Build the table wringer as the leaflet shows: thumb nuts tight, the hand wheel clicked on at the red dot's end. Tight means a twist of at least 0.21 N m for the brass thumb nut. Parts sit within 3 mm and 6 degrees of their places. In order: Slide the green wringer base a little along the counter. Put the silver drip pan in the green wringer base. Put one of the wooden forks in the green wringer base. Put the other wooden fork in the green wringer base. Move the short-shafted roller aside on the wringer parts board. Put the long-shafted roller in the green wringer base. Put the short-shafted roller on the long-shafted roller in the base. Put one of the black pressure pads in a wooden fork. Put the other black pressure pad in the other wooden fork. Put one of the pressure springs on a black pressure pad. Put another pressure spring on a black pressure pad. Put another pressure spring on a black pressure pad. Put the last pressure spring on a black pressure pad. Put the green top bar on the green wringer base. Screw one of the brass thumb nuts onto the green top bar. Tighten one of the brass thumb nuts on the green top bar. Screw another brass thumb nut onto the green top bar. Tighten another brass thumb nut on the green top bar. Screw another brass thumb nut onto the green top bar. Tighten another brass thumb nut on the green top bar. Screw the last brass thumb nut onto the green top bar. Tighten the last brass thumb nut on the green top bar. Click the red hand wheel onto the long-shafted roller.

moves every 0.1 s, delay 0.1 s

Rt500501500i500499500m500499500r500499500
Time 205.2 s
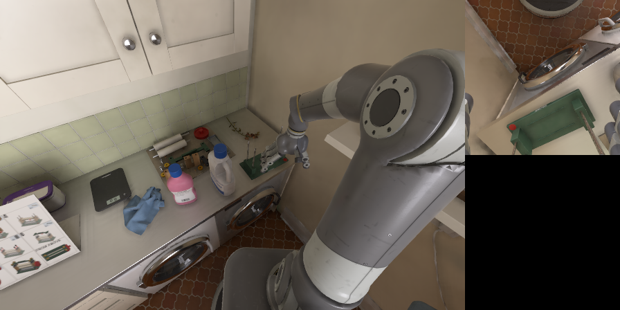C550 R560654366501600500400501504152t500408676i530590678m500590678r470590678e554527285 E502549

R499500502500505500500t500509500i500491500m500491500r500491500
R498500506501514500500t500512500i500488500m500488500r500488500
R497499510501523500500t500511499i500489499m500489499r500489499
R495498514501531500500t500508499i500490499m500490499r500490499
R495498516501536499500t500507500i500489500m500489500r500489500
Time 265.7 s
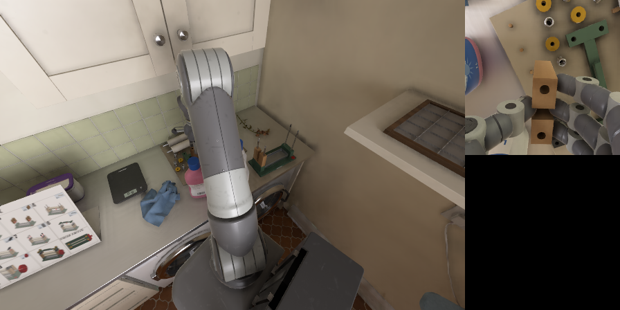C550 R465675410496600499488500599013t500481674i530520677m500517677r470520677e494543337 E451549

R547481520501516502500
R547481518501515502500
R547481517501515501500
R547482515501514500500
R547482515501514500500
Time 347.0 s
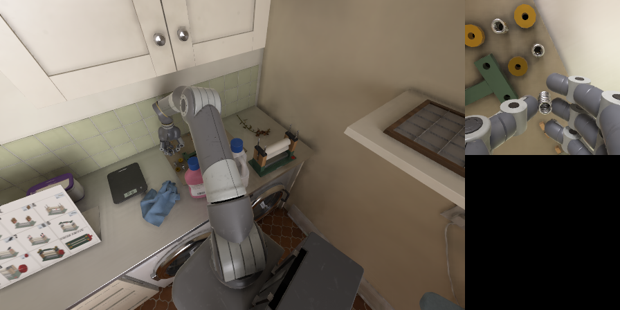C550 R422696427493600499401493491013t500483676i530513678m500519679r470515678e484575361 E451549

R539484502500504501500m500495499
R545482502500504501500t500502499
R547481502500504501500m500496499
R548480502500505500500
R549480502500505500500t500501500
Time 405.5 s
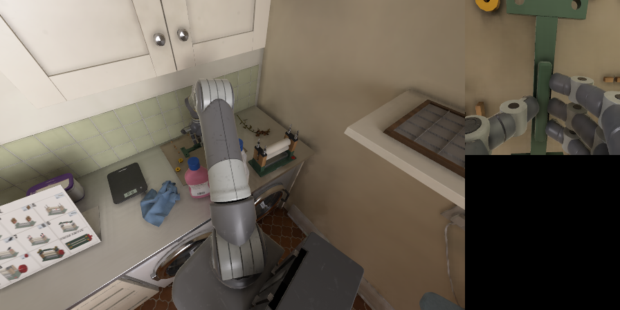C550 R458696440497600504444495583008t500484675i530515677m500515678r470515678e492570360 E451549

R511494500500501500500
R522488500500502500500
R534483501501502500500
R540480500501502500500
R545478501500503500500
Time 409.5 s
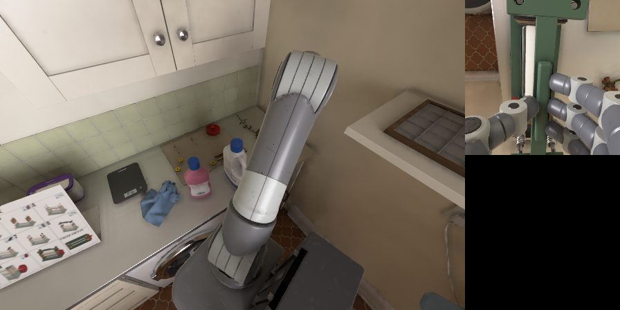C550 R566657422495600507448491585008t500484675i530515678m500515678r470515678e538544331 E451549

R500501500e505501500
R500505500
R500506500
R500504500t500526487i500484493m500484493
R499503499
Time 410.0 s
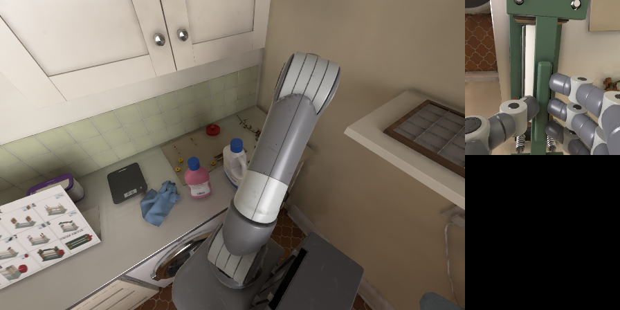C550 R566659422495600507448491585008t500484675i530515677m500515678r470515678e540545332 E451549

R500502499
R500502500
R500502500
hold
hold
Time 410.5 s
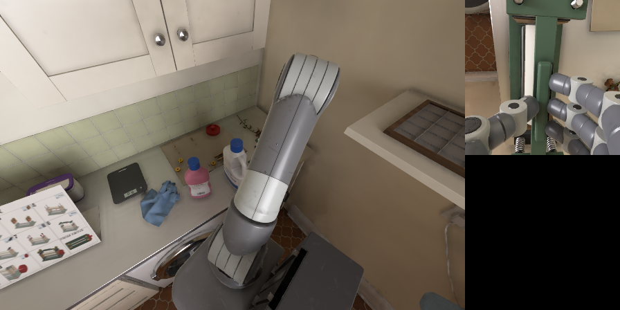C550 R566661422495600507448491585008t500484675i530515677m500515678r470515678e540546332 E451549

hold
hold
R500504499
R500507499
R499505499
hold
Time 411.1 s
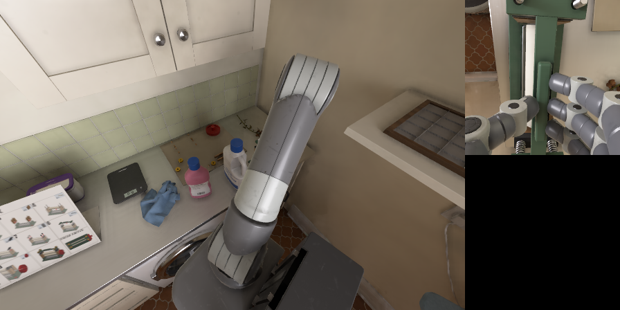C550 R566663422495600507448491585008t500484675i530515677m500515678r470515678e540546333 E451549

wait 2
R500501500t500520491i500488496m500488496r500488496
Rt500507498i500496499m500496499r500496499
Rt500499500i500501500m500501500r500501500
Rt500498500i500502500m500502500r500502500
R500501500t500497500i500503500m500503500r500503500
Rt500496500i500504500m500504500r500504500
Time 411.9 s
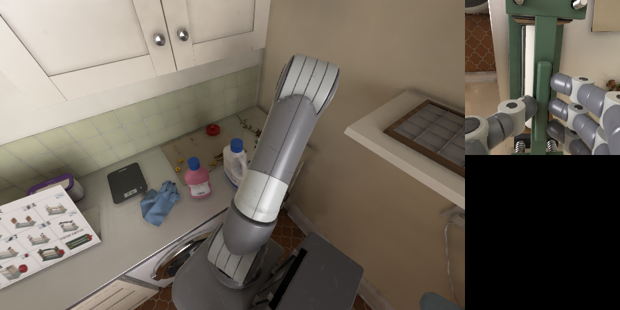C550 R566663422495600507448491585013t500481675i530518678m500517678r470517678e541546333 E451549

Rt500494500i500504500m500505500r500505500
hold
Ri500502500
hold
R500498500i500501500
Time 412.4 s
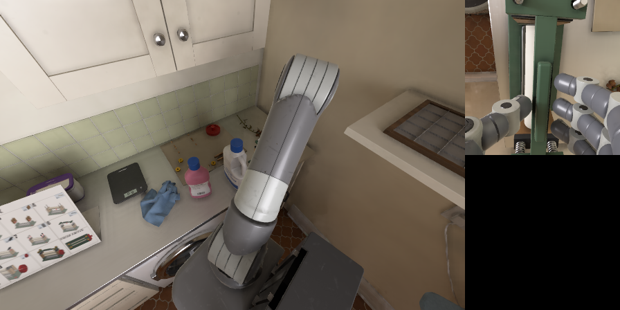C550 R566663422495600507448491585024t500475675i530522678m500522678r470522678e541546333 E451549

R500490500
R500482500
R500480499
R500483499
R500490500
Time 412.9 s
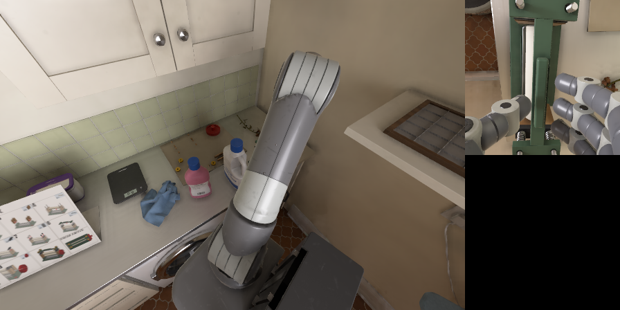C550 R566655422495600508448491585024t500475675i530522678m500522678r470522678e539544331 E451549

hold
hold
hold
Rt500497502i500506502m500504501r500506502
Rt500481506i500523505m500520505r500521504
Rt500456507i500558503m500544506r500558502
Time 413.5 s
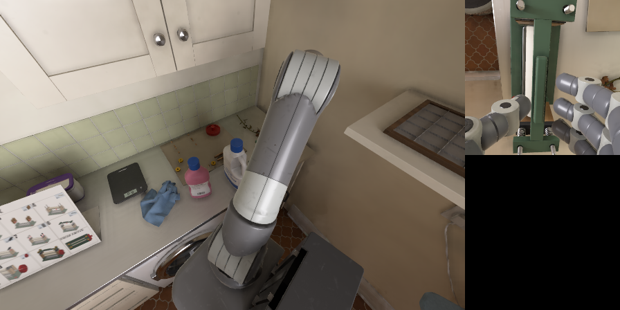C550 R566655422495600507448491585035t500471678i530530680m500528680r470529680e539544331 E451549

Rt500440500i500579488m500557500r500580488
Rt500449494i500568480m500548494r500570480
Rt500468492
Rt500486495i500517489r500517489
Ri500513490r500512490
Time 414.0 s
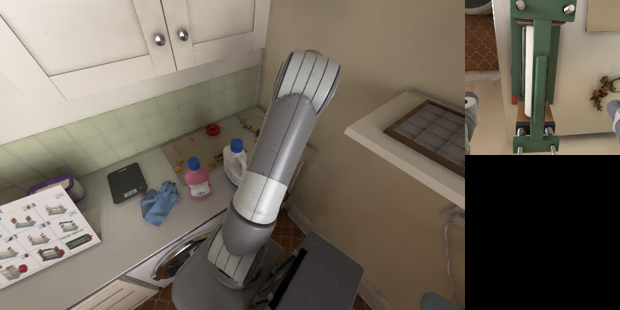C550 R566655422495600507448491585152t500410677i530615665m500589678r470615664e539544331 E451549

Ri500510492r500510492
R494498501499499500500t500507499m500492500
R484496503499497500500t500511500m500488500r500503498
R471496506498494499500t500511500m500488500
R461498508497491499500t500509499m500489499
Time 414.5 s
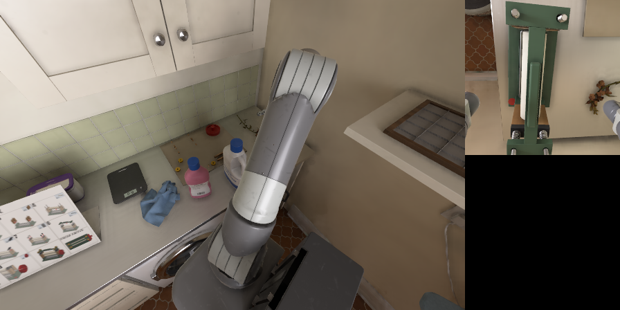C550 R559653423495600505444493583138t500418676i530624657m500578678r470625656e536543332 E451549

R454502510497490499500t500508500m500489500
R452507510497490499500t500507500m500489500
R451511509497490499500t500506500m500488500
R451514509498489499500t500507499m500488500
R451517508498489499500t500508499m500488500
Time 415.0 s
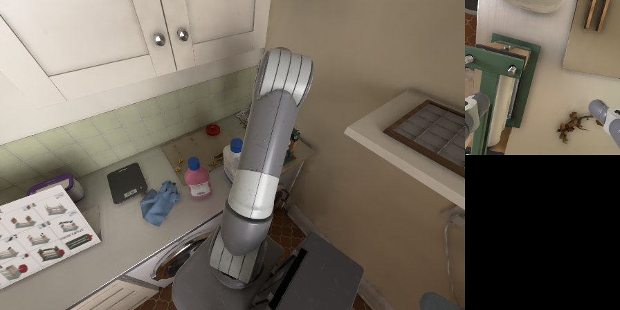C550 R533658428497600499429499570109t500428676i530624657m500561678r470625657e528546338 E451549

R453519506498490499500t500508499m500488500
R453521503499491500500t500509500m500488500
R452522501499492500500t500510500m500488500
R454522499499492499500t500510500m500488500
R455523496500492499500t500510500m500488500e487508510
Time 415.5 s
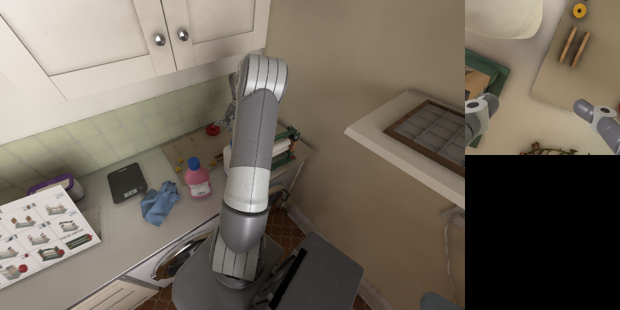C550 R507669430500600496417502556079t500441676i530624657m500543678r470625657e518551346 E451549

R456525491500492500500t500510500m500488500e488506507
R458525487501493500500t500510500m500489500
R461527482502494500500t500512500m500495500
R465528477502494501500t500512500m500496500
R472528474502495501500t500512500
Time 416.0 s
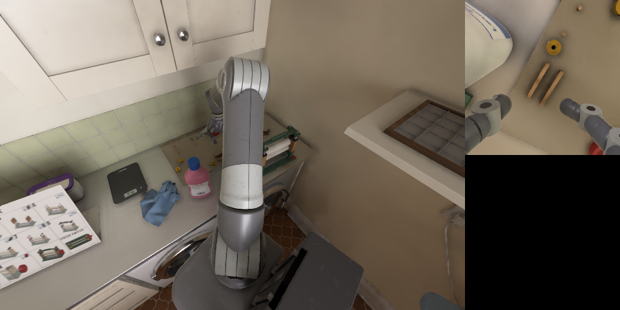C550 R485684422501600497411502545051t500456676i530624657m500530678r470625657e510553349 E451549

R480529474502497501500t500512500
R487528479502498502500t500502500m500495499
R494524489t500511497i500496504m500482494r500497503
R499516496t500520494i500493506m500468487r500494506
R501507499t500523492i500493506m500469486r500492507
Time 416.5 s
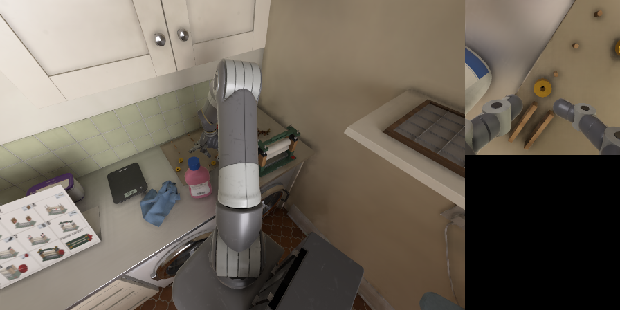C550 R478698413499600499409499542017t500471674i530621660m500512672r470622659e507555351 E451549

R500501500t500498502i500503497m500517506r500502498
hold
Rm500526509r500505496
Rr500505496
Ri500501499
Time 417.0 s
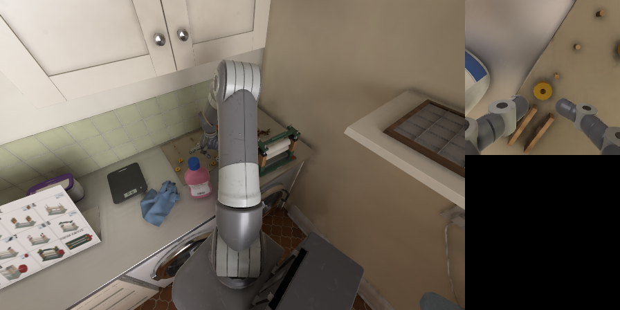C550 R478698413499600499409499542034t500471676i530624657m500527678r470623659e507555351 E451549

R500505501
R499515502501500500500
R499521502
R500521501
R501516500
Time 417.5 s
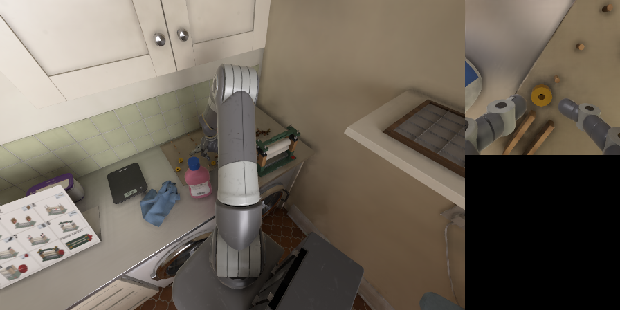C550 R478706414499600500409499542036t500470676i530625657m500528678r470623658e506560355 E451549

R500510499
R500505500
R500503500
R500502500
hold
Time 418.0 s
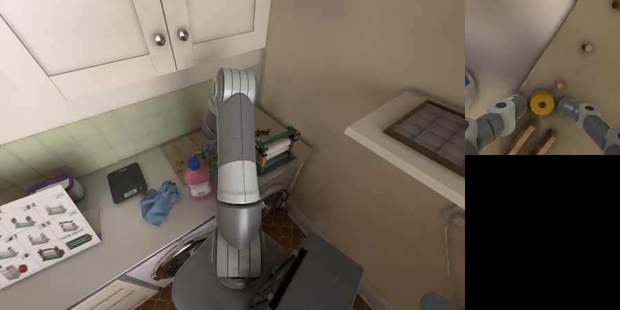C550 R478709414499600500409499542036t500470676i530625657m500528678r470623658e506562356 E451549

hold
R500500498t500499500
R499500497
hold
hold
hold
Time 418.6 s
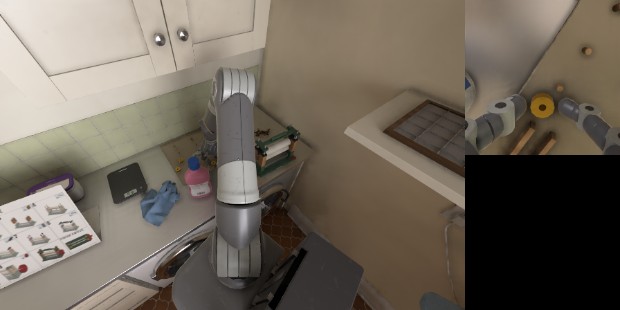C550 R477709413499600500409499542036t500469676i530625657m500528678r470623658e505561356 E451549

Rt500504500m500495500
Rt500505500
Rm500495500
Rt500505500m500495500
Rt500505500m500495500
Rm500499500
R500499500t500503499i500499501m500495498r500501499
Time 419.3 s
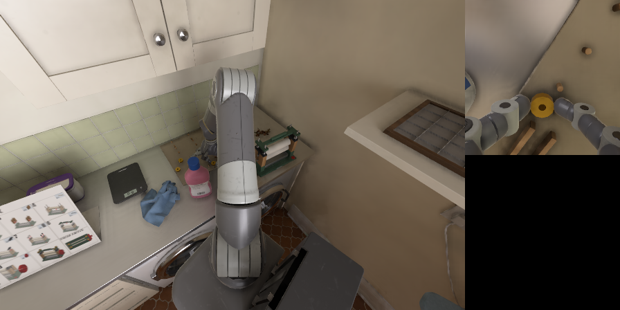C550 R477709413499600500409499542025t500475676i530625657m500523679r470623658e505561356 E451549

R500497500t500506498i500494505m500489496r500498502
R500492500t500508497i500493506m500484494r500493505
R500486500t500507497i500492506m500487495r500491507
R500480500t500504498i500492506m500492497r500491507
R499476499t500503499i500492506m500494498r500497502
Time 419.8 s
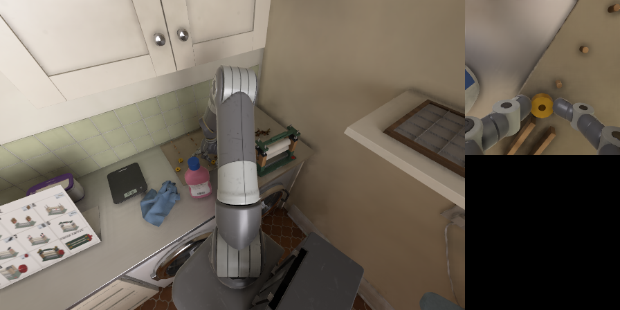C550 R478705413499600500409499542023t500475676i530617663m500521678r470612668e506558353 E451549

R499480500i500492505r500501499
R500490500i500492505
Ri500492505
hold
hold
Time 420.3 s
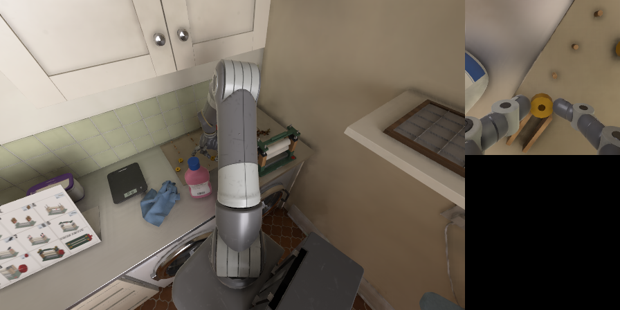C550 R477698413499600500409499542024t500474676i530605671m500522678r470607671e507555351 E451549

R505493506499499500500m500495499
R512485514498498499500
R520477521497497499500i500499500m500494498
R525472522497496499500t500505498i500497501m500492497r500504497
R530468520498496499500t500506498i500495502m500490497r500502498
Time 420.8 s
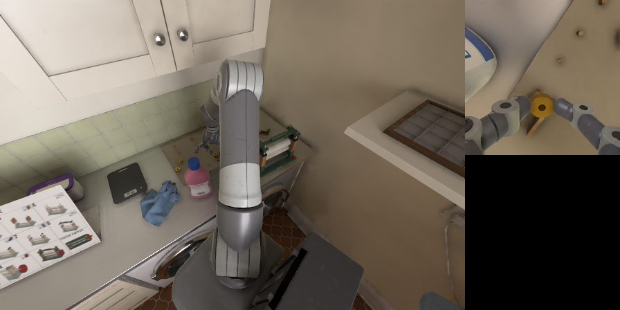C550 R484691420500600497408501538024t500475676i530602673m500522678r470607671e511555350 E451549

R533466516498497499500t500507497i500495502m500489496r500502499
R536466509498498500500t500508498i500496502m500488496e519493491
R538467504t500509497i500497502m500486495r500503498e520490487
R539467498
R538467493
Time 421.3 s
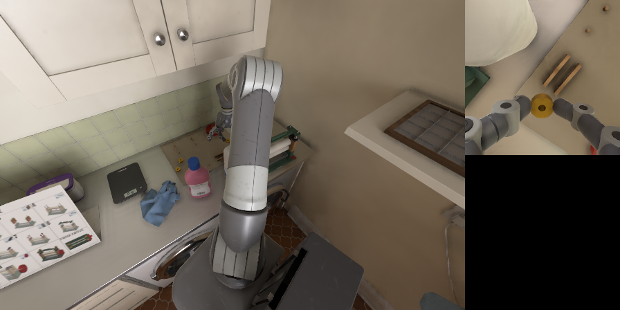C550 R503672426500600495406502534023t500476675i530596676m500521678r470606671e520549344 E451549

R538468489500502500500
R539469487500503500500
R541471487501503500500
R541475486
R540482485500502500500
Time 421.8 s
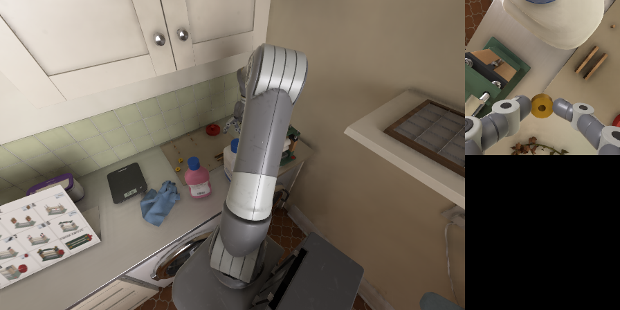C550 R525655419500600497407501538023t500476675i530595676m500521678r470605672e527540331 E451549

R536491487500503500500
R523504491500502500500
R509514496500501500500t500506498i500499500m500490497
R502511499t500503499i500501500m500494498
Ri500504498r500505497
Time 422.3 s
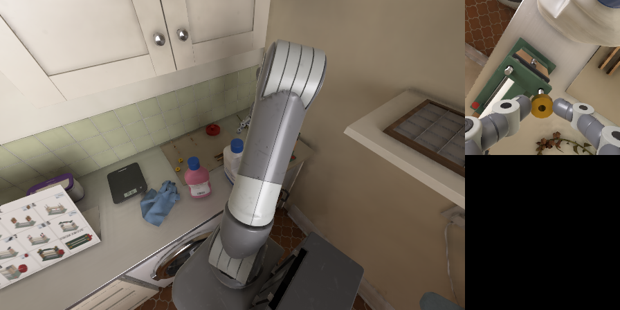C550 R538655414499600497408500540023t500475675i530595676m500522678r470605672e530539328 E451549

Ri500505498
Ri500504498r500505496
Ri500504498
R500502500501500500500t500504499r500501499
R500503499502500500500r500497502
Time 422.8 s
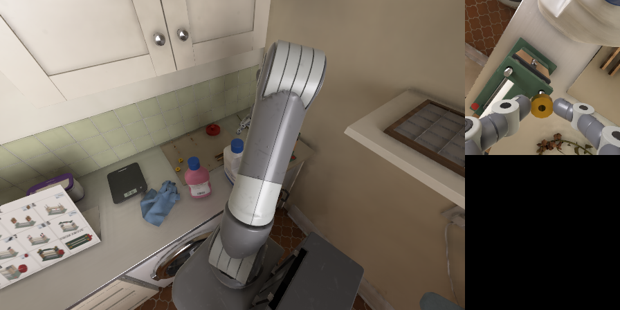C550 R539655414499600497408500540024t500475675i530601674m500522678r470610668e530539328 E451549

R500503499
R500503500
R500503501
R500503500
R500502500
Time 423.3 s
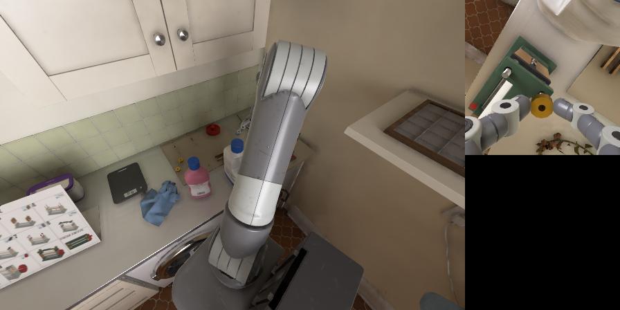C550 R539657414499600499408500540024t500475675i530602673m500522678r470607671e530539328 E451549

R500502499
R500502500
hold
hold
hold
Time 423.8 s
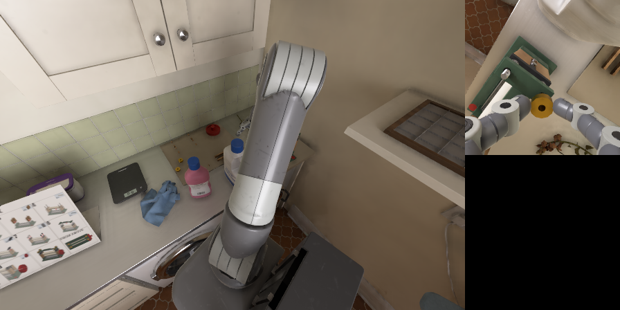C550 R539658414499600499409500540024t500475675i530602673m500522678r470607671e530539328 E451549

R500502500
R500505500
R500505500
R499504500
R499503499
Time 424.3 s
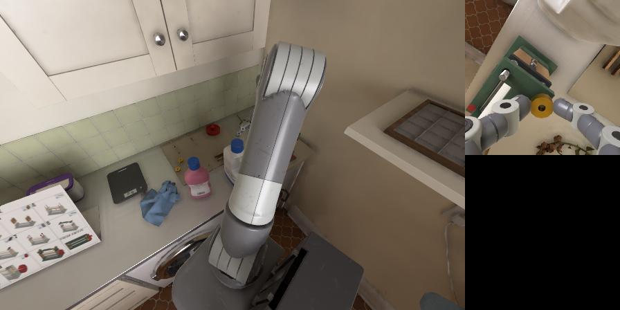C550 R539660415499600499408500540024t500475675i530602673m500522678r470607671e531540329 E451549

hold
R500500500t500505499r500499500
hold
Rr500499500
Rt500504499r500497501
R500500500500501500500
R500500500501505500500
R500500500501512500500
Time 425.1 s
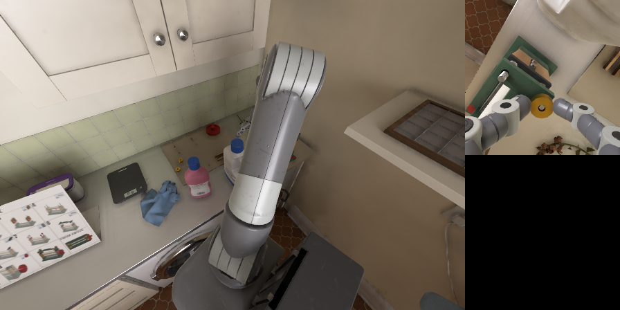C550 R539661415499600499409500542024t500475676i530602673m500522678r470603672e530540329 E451549

R499500500501521500500
R500500500501530500500t500505498
R500500500500540500500t500506498i500498501m500492498r500497502e493498500
R500500500500547500500t500507498i500496502m500490497r500495503
R500500501501549500500t500508498i500495502m500488497r500494503
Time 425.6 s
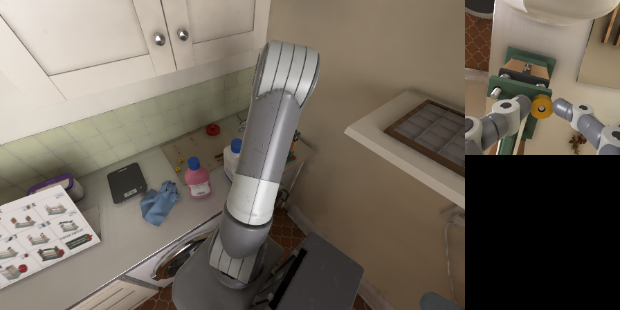C550 R538661414499600501446499584023t500476675i530601673m500521678r470601673e526539329 E451549

R500500500502549500500t500508497i500496502m500487496
R501500500503548500500t500509497i500497501m500487496r500497501
R501500500504546500500i500498501m500486495r500498501
R500501499505544499500
R500501499503545498500
